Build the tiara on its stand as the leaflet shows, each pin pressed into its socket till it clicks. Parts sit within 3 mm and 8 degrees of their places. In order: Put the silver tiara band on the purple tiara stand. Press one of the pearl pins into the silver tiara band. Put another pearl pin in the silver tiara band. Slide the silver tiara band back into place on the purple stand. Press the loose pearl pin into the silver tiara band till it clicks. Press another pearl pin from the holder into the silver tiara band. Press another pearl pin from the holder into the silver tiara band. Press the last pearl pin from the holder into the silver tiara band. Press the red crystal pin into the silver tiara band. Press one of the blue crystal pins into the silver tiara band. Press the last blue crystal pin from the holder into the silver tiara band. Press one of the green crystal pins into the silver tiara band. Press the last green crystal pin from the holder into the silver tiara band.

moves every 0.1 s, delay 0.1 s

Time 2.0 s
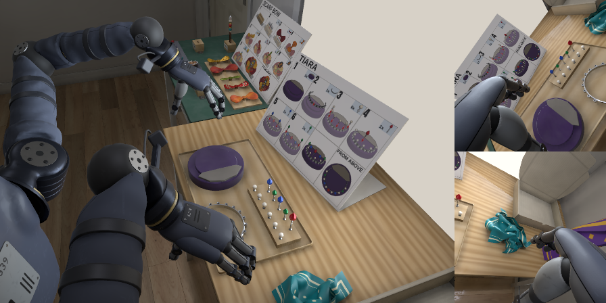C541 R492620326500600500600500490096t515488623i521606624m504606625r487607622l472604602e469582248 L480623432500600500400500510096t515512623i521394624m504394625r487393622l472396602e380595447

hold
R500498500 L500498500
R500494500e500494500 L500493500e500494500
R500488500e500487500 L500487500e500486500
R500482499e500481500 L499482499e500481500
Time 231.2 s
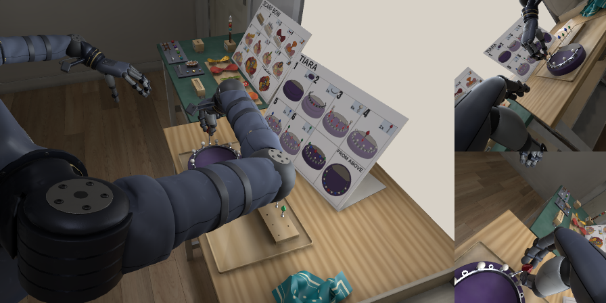C541 R486656457500600508452493588009t515535624i524558625m506559625r489543556l478542551e517604356 L421647490534594492409535522096t515512623i521394624m504394625r487393622l472396602e333591446

hold
hold
R501502499t500510497i499494498m500494497
Rt500507498i499495499m500496498
R500501500t500502500i500499500m500499500
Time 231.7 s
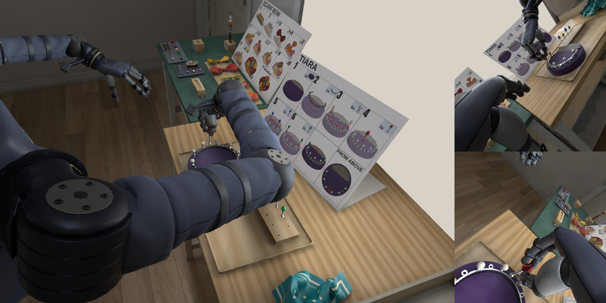C541 R486656457500600508453493588009t514535624i524558625m506559625r489543556l478542551e517604356 L421647490534594492409535522096t515512623i521394624m504394625r487393622l472396602e333591446

R500500500t500499500i500501500m500501500
R500497500t500498500i500503500m500502500
R501495500t500498500i500503500m500503500
R500495500
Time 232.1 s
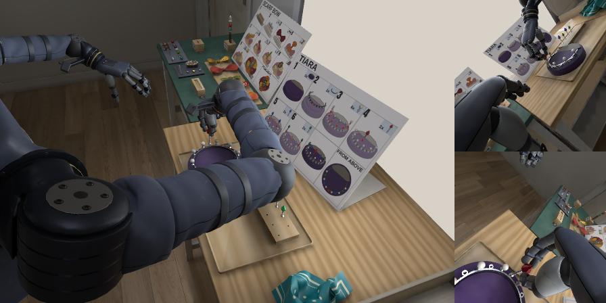C541 R486656457500600507452493588013t514532624i524560625m506561625r489543556l478542551e517604356 L421647490534594492409535522096t515512623i521394624m504394625r487393622l472396602e333591446

Ri500502500m500502500r500499502l500499501
R500499499t501499500i500502500r500499504l500498504
Rt501503500i500496500m501496500r501498510l501497509
Rt501504500
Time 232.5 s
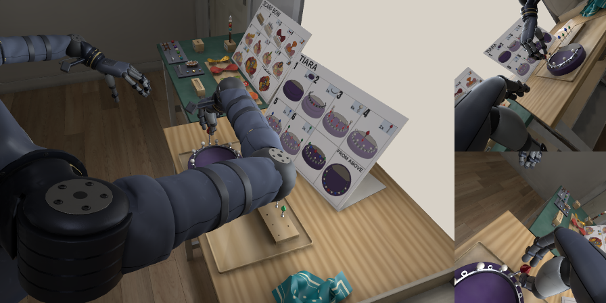C541 R486655456500600507452493588016t515531624i524563625m506563625r490541559l478540554e517603356 L421647490534594492409535522096t515512623i521394624m504394625r487393622l472396602e333591446

Ri500495500m500496500
Rt500503500i500495500m500495500
Rt500498500i500494500
Rt500502499i500499499m500500499
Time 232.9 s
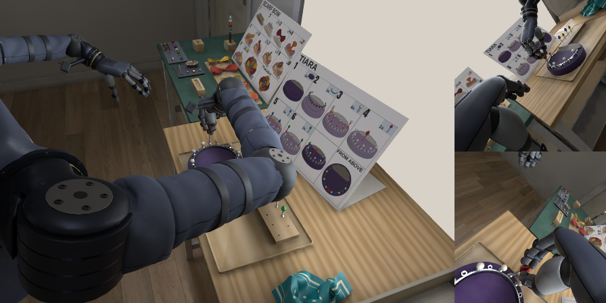C541 R486654456500600508452493588008t515534624i524557626m506558625r490540566l479539560e517603356 L421647490534594492409535522096t515512623i521394624m504394625r487393622l472396602e333591446

Rt501508498i499499499m500499499r500500498l500501498
Ri499500499r500500497l500500498
Ri499498499m500497499l500500497
Ri499496499r500500497
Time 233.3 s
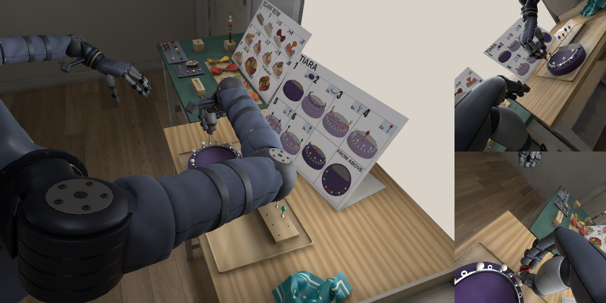C541 R486654457500600508452493588007t515536624i524557626m507558625r490540564l479539558e517603356 L421647490534594492409535522096t515512623i521394624m504394625r487393622l472396602e333591446

R500501501m499496498l500501498
R500502502r499501498
R500503501l500501498
R500505500
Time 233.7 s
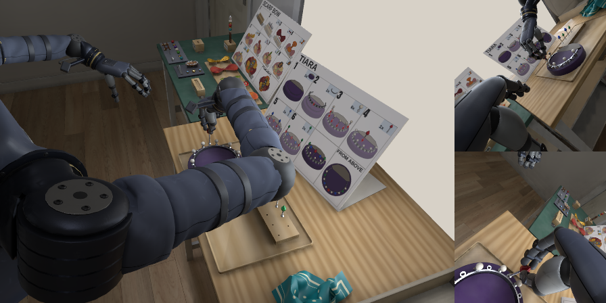C541 R486655457500600508453493588006t515536624i523557626m506558625r490541561l479540556e517603356 L421647490534594492409535522096t515512623i521394624m504394625r487393622l472396602e333591446

R500506499
R500507499
R501508499
R501509499499500500500
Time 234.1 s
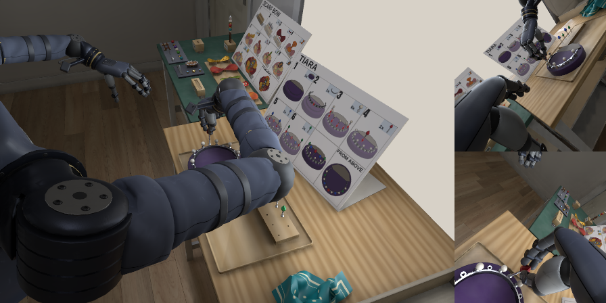C541 R486655457500600508453493588006t515536624i523557626m506558625r490541561l479540555e517604356 L421647490534594492409535522096t515512623i521394624m504394625r487393622l472396602e333591446

R501509499
R500508499
R501507499
R501507499t499505499r500500499
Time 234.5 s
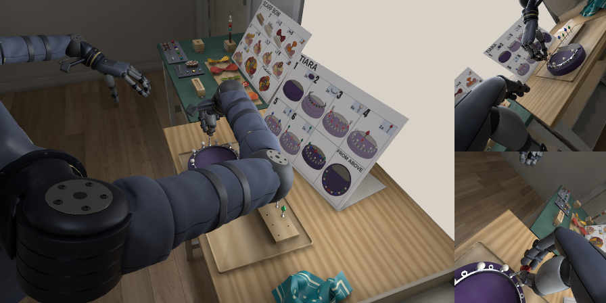C541 R486656457499600508453493588006t515536624i523557626m506558625r490541561l479540555e516604356 L421647490534594492409535522096t515512623i521394624m504394625r487393622l472396602e333591446

hold
hold
R501504500t500503499i500498499m500498499
R501502500t501500500i500501500m501500500r500500501
R500499501t500498500i500502500m500502500
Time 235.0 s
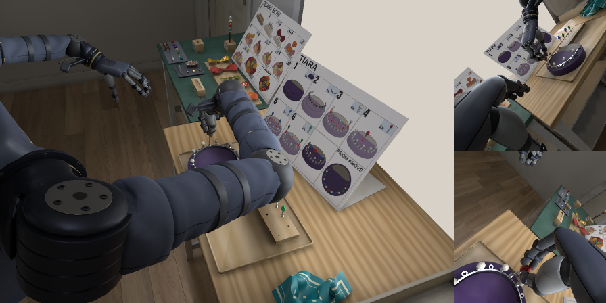C541 R486656457499600507453493588007t515535624i524557625m506558625r490541560l479540554e516604356 L421647490534594492409535522096t515512623i521394624m504394625r487393622l472396602e333591446

R500496501t500497500i500503500m500503500
R500491501t500496500i500504500m499504500
R501486499t500499500i500502500m500501500l500500501e505490499
R509484491500499500500t500497500i500505500m500503500r500500502l500500502
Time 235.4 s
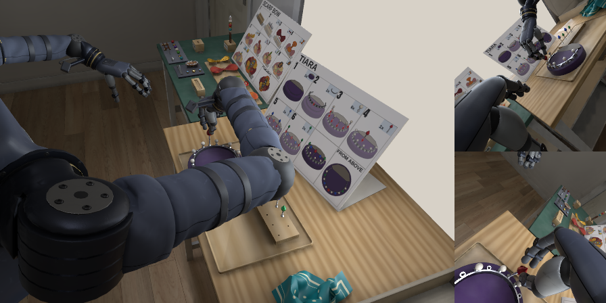C541 R486654457500600507453494588014t515532624i524560625m506561625r490541561l479540555e517603356 L421647490534594492409535522096t515512623i521394624m504394625r487393622l472396602e333591446

R519485482500498500500m501503500r500499503l500499504
R528493473500497500500t500497500r500499503
R534500467499496500500r500500502
R536506465499495500500r500500502l500500501
